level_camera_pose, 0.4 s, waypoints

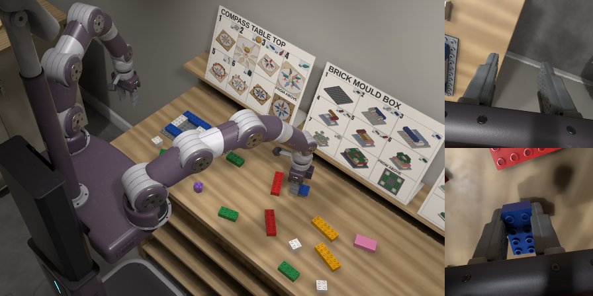R 282 1386 1057, 1 100 1, 37 -1 93, 31. L -326 1317 1407, 0 100 -1, -85 0 53, 48. Base. Camera 1448, 2 75 66, 100 -2 0
R571846514501600501537499593031 L418829602500600499415500553048 B500500500

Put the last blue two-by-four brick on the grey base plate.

R536846535500600500547500588000 L418829602500600499415501553049
